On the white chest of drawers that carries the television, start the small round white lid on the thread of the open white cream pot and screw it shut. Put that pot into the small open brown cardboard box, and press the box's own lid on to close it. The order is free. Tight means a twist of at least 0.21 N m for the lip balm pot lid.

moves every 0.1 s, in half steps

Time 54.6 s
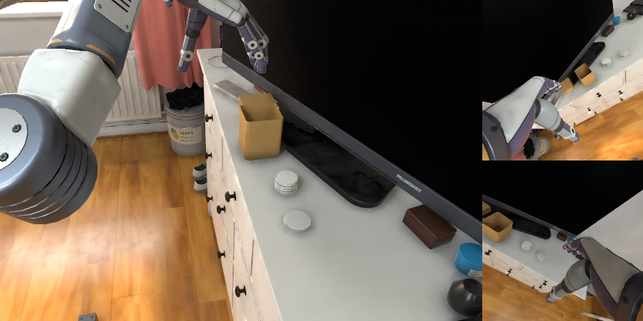C537 R493562397500600500598500521096t515488623i521606624m504606625r487607622l472604602e452554321 L446561479500600500402500480096t515512623i521394624m504394625r487393622l472396602e373558525

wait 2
Li501500500r500511501l500502501
Li502500500m501500500r500542494l502524507
Lm502500500r502564467l506554496
Lr503552448l507561468
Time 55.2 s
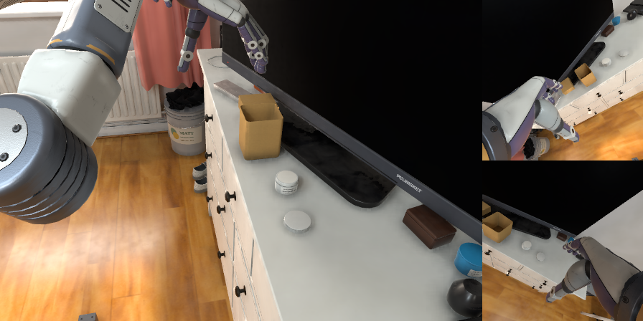C537 R493562397500600500598500521096t515488623i521606624m504606625r487607622l472604602e452554321 L446561479500600500402500480096t515512623i522395624m505394625r487422620l473410608e373558525

Li501500500r502524456l505539455
Ll501511465
Lr500500495l500500483
Lr500500498
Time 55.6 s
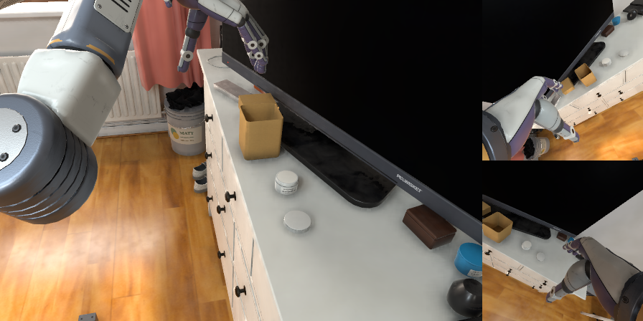C537 R493562397500600500598500521096t515488623i521606624m504606625r487607622l472604602e452554321 L446561479500600500402500480096t515512623i524395624m506394625r490461570l478461563e373558525

Lr500499496l501500497 B500500496
B500499486
Lr500500498 B500499472
Lr500500499 B500498459
